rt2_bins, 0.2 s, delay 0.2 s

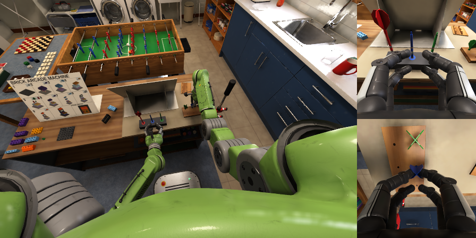R 602 -221 829, 0 0 -100, 100 2 0, 6, tips 19 -10 147, 18 11 147, -18 11 146, -18 -11 146. L 443 88 871, 94 2 -34, 2 -100 0, 20, tips 18 18 146, 18 -18 147, -18 -18 147, -18 18 147. Base. Camera 98 -11 1545, 49 -8 -87, -16 -99 0

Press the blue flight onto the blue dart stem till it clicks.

0 128 128 136 128 128 128 245 128 128 128 128 128 128 128 127 128 128 130 128 128 128 128 128 128 128 215 128 128 128 128 128 128 128 128 128 128 128 128 128 128 128
